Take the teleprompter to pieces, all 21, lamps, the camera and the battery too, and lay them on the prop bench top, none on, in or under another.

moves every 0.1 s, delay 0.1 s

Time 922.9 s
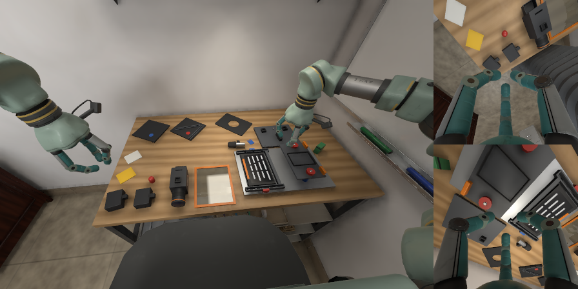C547 R578609362500600500403500477046t500469647i527515647m473516647e619544306 L425587315518598502598482510020t500518647i516491647m485491647e368540263 E494546

R531502509500511499500
R519501506500507499500
R510500503
hold
hold
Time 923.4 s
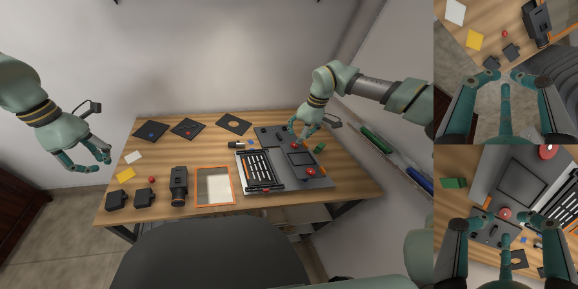C547 R589610366501600500401501489046t500469647i527515647m473516647e622545303 L425587315518598502598482510020t500518647i516491647m485491647e368540263 E494546

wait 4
R498498499
hold
hold
R499499499
hold
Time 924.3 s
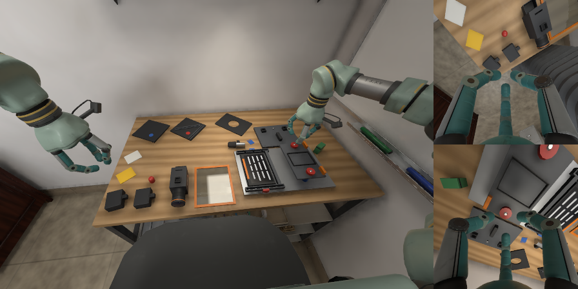C547 R588610366501600500401501489046t500469647i527515647m473516647e622545304 L425587315518598502598482510020t500518647i516491647m485491647e368540263 E494546

hold
R500500498
R500502498
R500506499
R500510500
R500513500
R499516500
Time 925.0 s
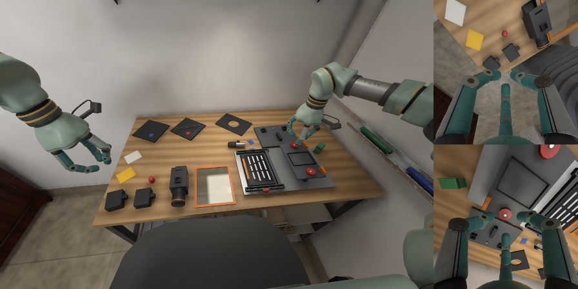C547 R588612366501600500401501489046t500469647i527515647m473516647e622546304 L425587315518598502598482510020t500518647i516491647m485491647e368540263 E494546

R499517500
R499516500
R499512501
R499508500
R500504500
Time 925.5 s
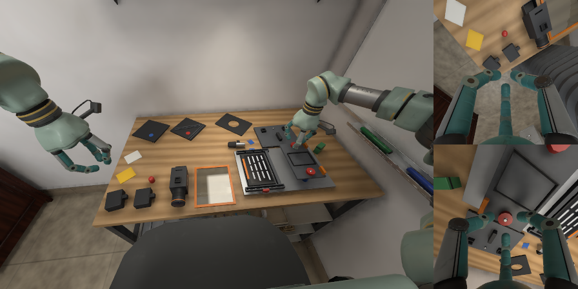C547 R588619366501600500401501489046t500469647i527515647m473516647e621549305 L425587315518598502598482510020t500518647i516491647m485491647e368540263 E494546

hold
hold
R500499499
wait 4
R500500498
hold
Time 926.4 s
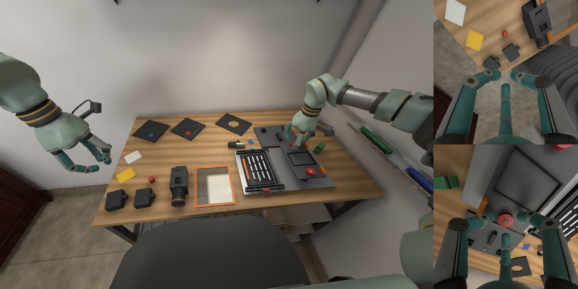C547 R588620367501600500401501489046t500469647i527515647m473516647e621550305 L425587315518598502598482510020t500518647i516491647m485491647e368540263 E494546

R500501498
R500501499
R500501499
R500501499
R499501499
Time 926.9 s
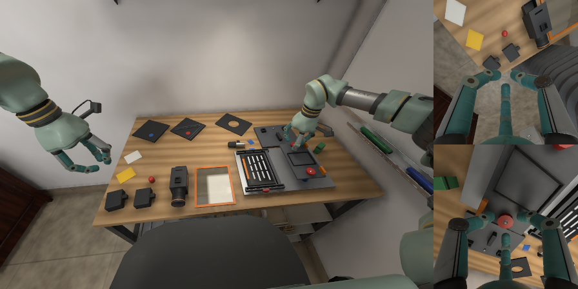C547 R588621366501600500401501489046t500469647i527515647m473516647e621550305 L425587315518598502598482510020t500518647i516491647m485491647e368540263 E494546

R499501499
R499502499
R500502499
R500502499
R500502499
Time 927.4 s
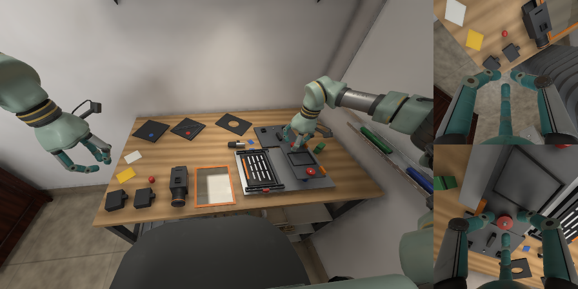C547 R588622366501600500401501489046t500469647i527515647m473516647e621551305 L425587315518598502598482510020t500518647i516491647m485491647e368540263 E494546

hold
R500501498
R500502498
hold
R500499499
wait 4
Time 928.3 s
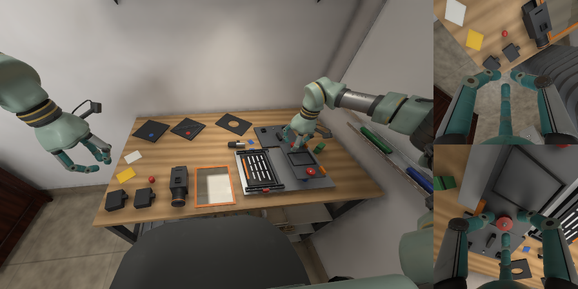C547 R588623366501600500401501489046t500469647i527515647m473516647e621551305 L425587315518598502598482510020t500518647i516491647m485491647e368540263 E494546

hold
R501499499t500505500i496498500m504497500
hold
Rt500505500i496498500m504497500
R501499499t500505500i496498500m504498500
Rt500505500i496498500m504498500
Rt500505500i496498500m504498500
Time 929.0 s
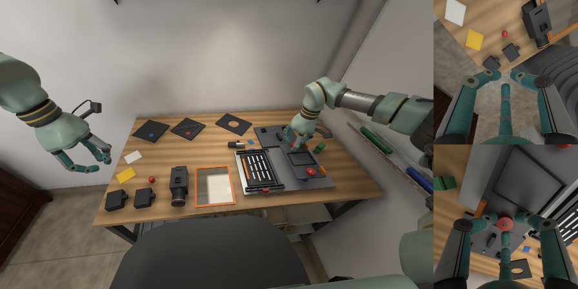C547 R588623366501600500401501489034t500476647i523513647m478512647e621551305 L425587315518598502598482510020t500518647i516491647m485491647e368540263 E494546

R500499498500501501500t500506500i496498500m504498500
R500499498t500506500i496498500m504498500
Rt500500499i496497500m504498500
R501500498500500500500t500499499i495497500m504497500
Ri495497500m504497500
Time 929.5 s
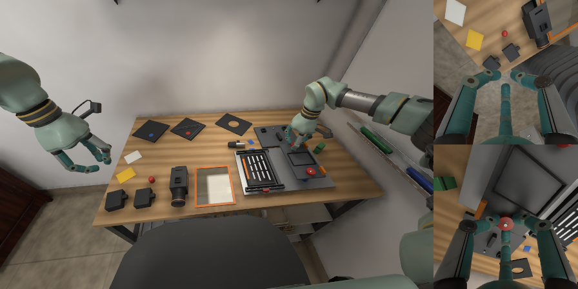C547 R588623366500600500401500490023t500480647i518510647m484509647e621551305 L425587315518598502598482510020t500518647i516491647m485491647e368540263 E494546

R501500498t500508498i494496497m506497497
Rt500514495i488493493m512494493
R501500499t500516494i485491490m516492490
Rt500510496i488493493m511494494
Rt500510495i487492492m512494493
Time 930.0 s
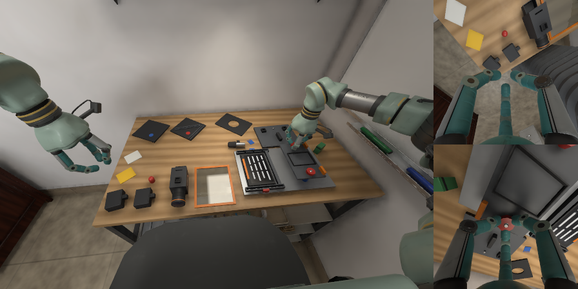C547 R588623366501600500401501490017t500484646i515510646m487507645e621552305 L425587315518598502598482510020t500518647i516491647m485491647e368540263 E494546

Rt500509496i488492494m511495494
hold
hold
Rt500512494i485490491m514493492
Rt500513494i483489490m516492491
Rt500513493i482489489m517492490
R500498498
R500497498i483489490
hold
R500496499
R500495499
hold
R500494499
R499493499
hold
R500498499
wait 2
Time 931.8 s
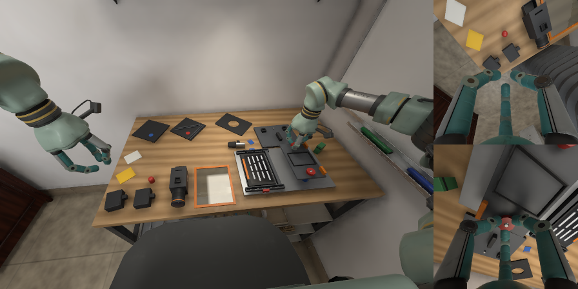C547 R588623366501600500401501490017t500484645i515510646m486506645e621551304 L425587315518598502598482510020t500518647i516491647m485491647e368540262 E494546

R500498498
hold
hold
Rt500512494i484490490m515493491
R500498499t500511495i485490491m514493492
Ri486491492m514494493
Rt500510495m513494493
Rt500506497i491494495m508497496
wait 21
R500498499500497500500
R500498499500491500500
R500498499500484500500
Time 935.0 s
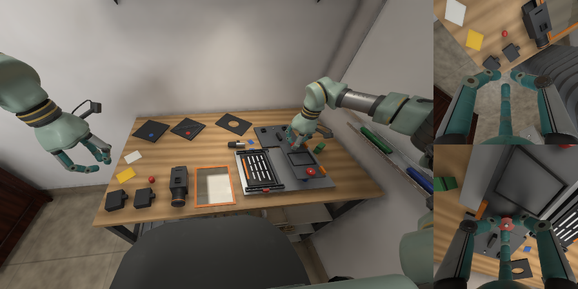C547 R588623367501600500401501489018t500484646i516510646m486507645e621552305 L425587315518598502598482510020t500518647i516491647m485491647e368540263 E494546

R500498499500480500500
R500498499501479500500t500506498i492493496
R500498499501478500500t500507497i492491495m511498495
R500498499500478500500t500508497i491489495m512498495
R500498499500478500500t500509496i490488494m514498494
